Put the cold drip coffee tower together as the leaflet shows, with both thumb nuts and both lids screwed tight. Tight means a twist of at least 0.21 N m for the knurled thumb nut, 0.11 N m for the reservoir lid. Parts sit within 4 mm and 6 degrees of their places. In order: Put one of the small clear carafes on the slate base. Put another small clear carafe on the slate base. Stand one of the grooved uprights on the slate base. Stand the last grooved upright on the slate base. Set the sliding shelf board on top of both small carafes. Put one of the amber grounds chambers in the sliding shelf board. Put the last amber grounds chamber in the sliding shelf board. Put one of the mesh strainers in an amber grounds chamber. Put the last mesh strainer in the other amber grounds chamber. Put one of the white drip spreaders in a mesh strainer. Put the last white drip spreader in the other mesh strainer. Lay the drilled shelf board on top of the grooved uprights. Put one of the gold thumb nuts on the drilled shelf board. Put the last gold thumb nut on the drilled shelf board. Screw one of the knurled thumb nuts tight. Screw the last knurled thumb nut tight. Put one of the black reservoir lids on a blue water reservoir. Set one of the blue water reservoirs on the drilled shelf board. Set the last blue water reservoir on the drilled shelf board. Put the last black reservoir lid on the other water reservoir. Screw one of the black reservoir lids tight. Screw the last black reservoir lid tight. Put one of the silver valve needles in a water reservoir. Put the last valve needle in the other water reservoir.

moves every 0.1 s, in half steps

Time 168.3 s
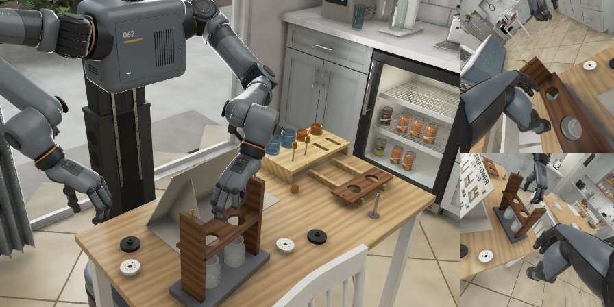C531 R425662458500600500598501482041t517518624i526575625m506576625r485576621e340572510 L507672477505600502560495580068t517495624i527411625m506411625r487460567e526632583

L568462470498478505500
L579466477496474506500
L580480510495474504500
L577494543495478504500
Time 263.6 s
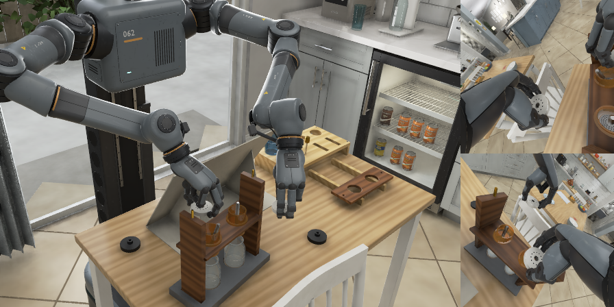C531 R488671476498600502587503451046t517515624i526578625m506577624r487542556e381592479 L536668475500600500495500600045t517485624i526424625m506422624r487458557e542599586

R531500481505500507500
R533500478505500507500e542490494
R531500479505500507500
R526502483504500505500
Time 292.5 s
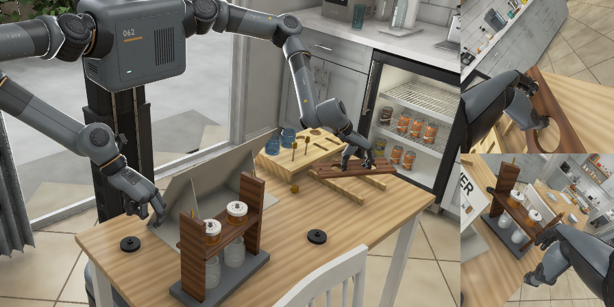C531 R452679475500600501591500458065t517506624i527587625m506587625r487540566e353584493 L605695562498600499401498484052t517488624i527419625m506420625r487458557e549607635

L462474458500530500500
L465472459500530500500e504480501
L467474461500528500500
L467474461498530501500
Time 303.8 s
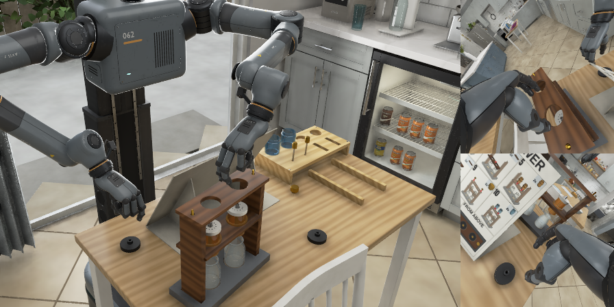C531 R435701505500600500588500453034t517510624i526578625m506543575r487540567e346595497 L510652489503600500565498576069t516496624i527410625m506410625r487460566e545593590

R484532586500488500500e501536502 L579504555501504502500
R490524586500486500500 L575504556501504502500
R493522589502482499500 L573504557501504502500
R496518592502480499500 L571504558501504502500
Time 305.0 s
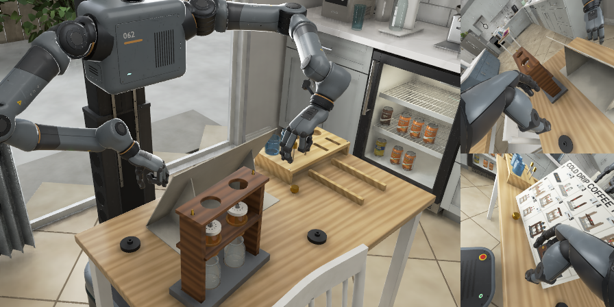C531 R446711556500600500600500505033t517512624i527580625m506544575r487540567e360629497 L553663530501600500574499567069t516496624i527411625m506410625r487460566e552595626

R551502550500468500500 L533546571501510502500
R552502552500468500500 L534548573503510501500e496504535
R550504550500470500500 L534550573502510499500
R550502550502470499500e585524489 L533552571500512500500
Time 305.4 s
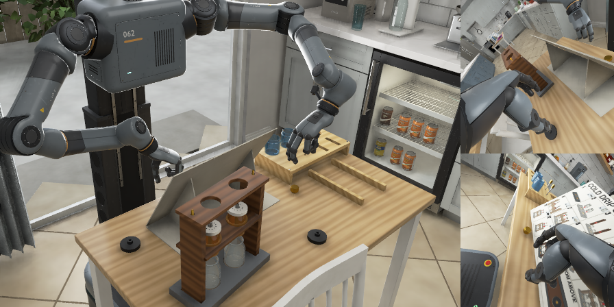C531 R457712568500600500596500528033t517512624i527580625m506544575r487540567e376636495 L560673546501600500580500561069t516496624i527411625m506410625r487460566e551596634

R549504549502470499500 L532554573500512500500
R546504545500472500500 L534552573502510499500e495506523
R545504544500474500500 L533554571502510499500
R546506541500478500500 L527558571500510500500
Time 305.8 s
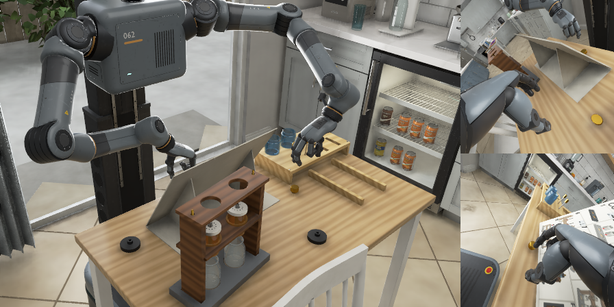C531 R467713578500600500588500547033t517512624i527580625m506544575r487540567e395640494 L567685561501600500584500554069t516496624i527411625m506410625r487460566e550599640

R548508534500482500500 L519562567500508500500
R549510525502488499500 L511564562502506499500
R545512518502494499500 L501566552502504499500
R540512511e543502513 L494566542500504500500
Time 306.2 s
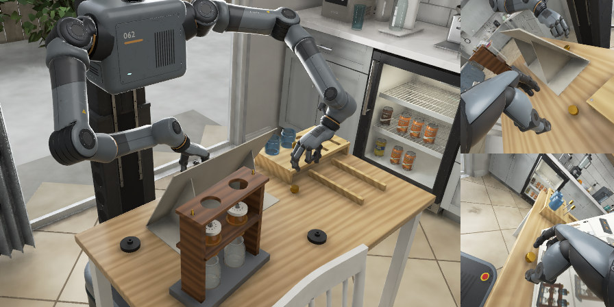C531 R477716583500600500584500554033t517512624i527580625m506544575r487540567e407642497 L569699574500600500586500550069t516496624i527411625m506410625r487460566e548604643

R534508507 L489562534
R527508505500500500500 L487556528
R520506503 L487550524e497516499
R516504503 L490544519
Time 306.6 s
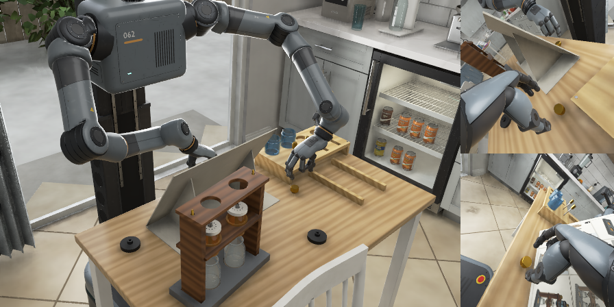C531 R483717584500600500584500554033t517512624i527580625m506544575r487540567e414642499 L566711580500600500587500550069t516496624i527411625m506410625r487460566e548608644

R510502503 L490534514
L490528514
L491522512
L494516508
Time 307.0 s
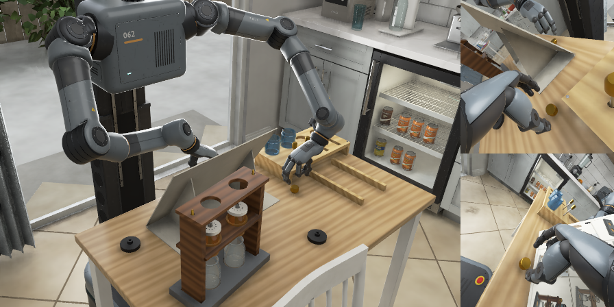C531 R484717584500600500584500554033t517512624i527580625m506544575r487540567e415643500 L564717582500600500587500550069t516496624i527411625m506410625r487460566e547611644

L497508503
hold
L498500501
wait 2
Lt500501500m500501500
Lt500504500i500496501m500510498
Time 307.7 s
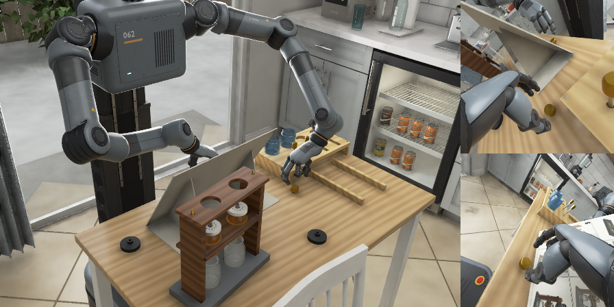C531 R484717584500600500584500554033t517512624i527580625m506544575r487540567e415643500 L564718583500600500587500550069t516496624i527411625m506410625r487460566e547612644

Lt500509500i501490501m500530485
Lt500514499i501488500m500539466
Lt501513498i501490498m500532457
L500500500m500516467
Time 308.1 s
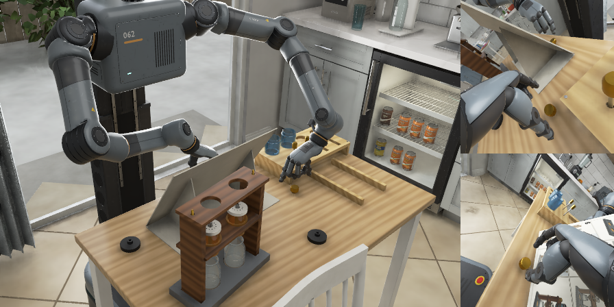C531 R484717584500600500584500554033t517512624i527580625m506544575r487540567e415643500 L564718583500600500587500550068t516510623i529398625m506451592r487460566e547612644

hold
Lm500501494
hold
R500502500i500499500 L500502500t500496502i500505501
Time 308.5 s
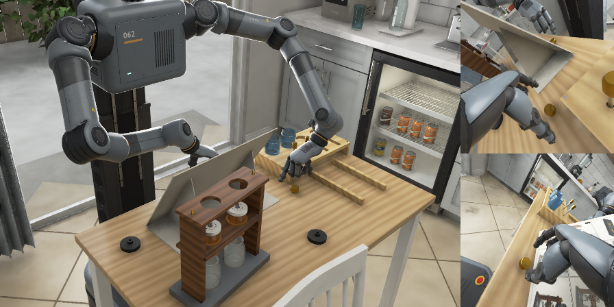C531 R484717584500600500584500554033t517512624i527580625m506544575r487540567e415643500 L564718583500600500587500550070t517513622i529396624m506456575r487460566e547612644

R500506500t500505499i499495499m500500499r500500499 L500506500t500490502i499510501
R501512497t500501500i500498500r500500499 L499512498t500487501i499510500
R501518497t500503500i500497500 L499516498t499488501i499508499
R502524499t500501500i500501500r500500501 L500522500502500499500i499507499
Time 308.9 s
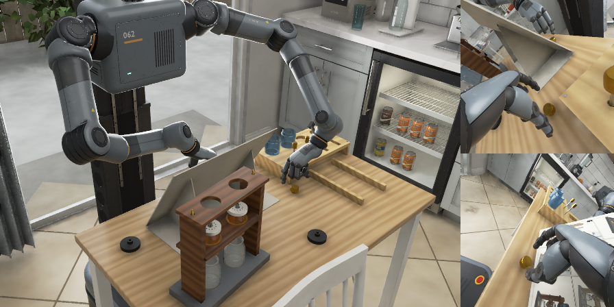C531 R484720584500600500584500554030t517514624i526577625m506544574r487540566e414643500 L564720582500600500587500550052t517501625i528409625m506456575r487460566e546613643

R502526499t500501500m500500501r500500501 L500524500t500497499i499511500
R503526501i500501500 L500526500t500497498i499511500
R503524501 L497524499t500492499i499504500
R502522499 L499522498t500490500i500504500
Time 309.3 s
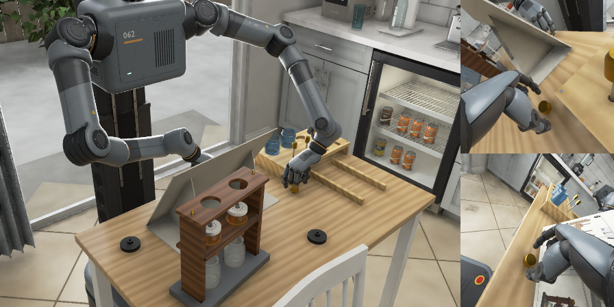C531 R485726584500600500584500554029t517515624i526578625m506544575r487540567e414646503 L564726582500600501587499550039t517494624i527420625m506456575r487460566e546617641

R499518498 L499518498t500499500i500503500
R497514499 L500512500t500494500i499512499m500500498r500500499
R498510501 L501508502t500498500i500501500m500501500r500500501
R500508500 L501506502t500497500m500500501
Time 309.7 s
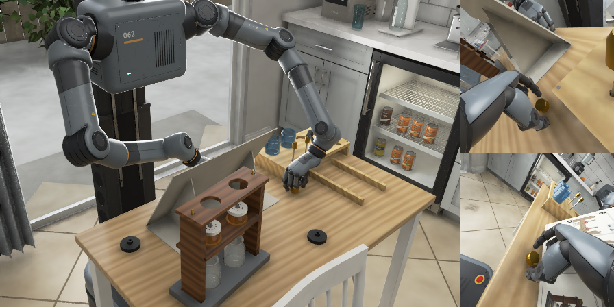C531 R485729584500600500584500554029t517515624i526578625m506544575r487540567e413648504 L564729582501600501587499550029t517487624i526427625m506456574r487460566e545620639

Lt500498500m500500501r500500501
hold
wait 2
Rt500502500i500498500 Lt500497500i500503500
Rt500505500i500495500 Lt500494500i500505500
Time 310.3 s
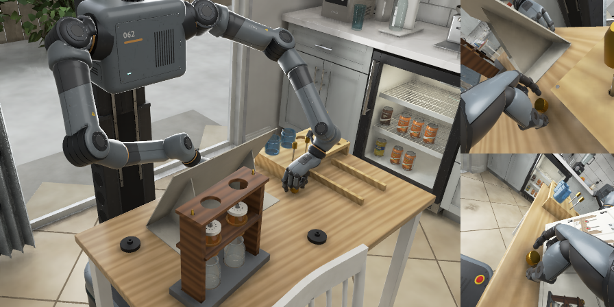C531 R485729584500600500584500554028t517516624i526577625m506544575r487540567e413648504 L564729582501600501587499550027t517484624i526424625m506456575r487460567e545620639

Li500505500
Rt500504500i500495500 Lt500495500i500506500
Rt500504500i500495500 Lt500496500i500506500
Rt500504500i500495500 Lt500496500i500506500
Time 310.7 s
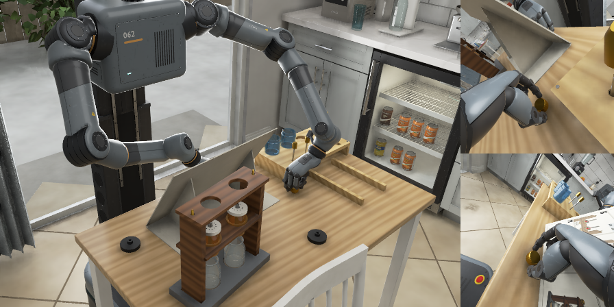C531 R485729584500600500584500554019t517521624i526570625m506544575r487540567e413648504 L564729582501600501587499550017t517478624i525432625m506456575r487460567e545620639

Rt500504500i500495500 Lt500496500i500506500
Rt500504500i500495500 Lt500495500i500506500
Rt500504500i500499500 Lt500498499i500503499
Rt500502499i500497499 Lt500492498i499508497m500500498r500500498
